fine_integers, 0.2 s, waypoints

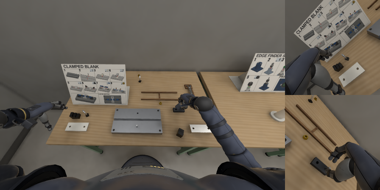R 468 -269 95, 3 -9 -100, 100 9 2, 24, tips 15 28 124, 23 67 125, 6 67 125, -10 40 66, -21 39 60. L 350 430 194, 0 0 -100, -98 17 0, 96, tips 15 12 123, 21 -106 124, 4 -106 125, -13 -107 122, -28 -104 102. Base. Camera 124 -1 683, 59 -1 -80, -1 -100 0
46849,-26920,9451,20680,22563,-681,2387,1527,2777,12419,2345,6652,12534,625,6676,12504,-981,4021,6584,-2129,3915,5953,35017,42972,19353,20189,-24051,9,9600,1503,1204,12307,2109,-10568,12423,400,-10622,12529,-1253,-10688,12155,-2813,-10438,10221,0,0,0

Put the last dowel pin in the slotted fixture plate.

47824,-29323,9306,22274,22071,-77,2715,1533,2596,12487,2323,6823,12596,613,6808,12570,-984,4028,6652,-2098,3963,5935,35018,42955,19344,20178,-24064,3,9600,1502,1199,12309,2111,-10567,12423,400,-10621,12530,-1256,-10690,12154,-2815,-10437,10222,-1,1,3
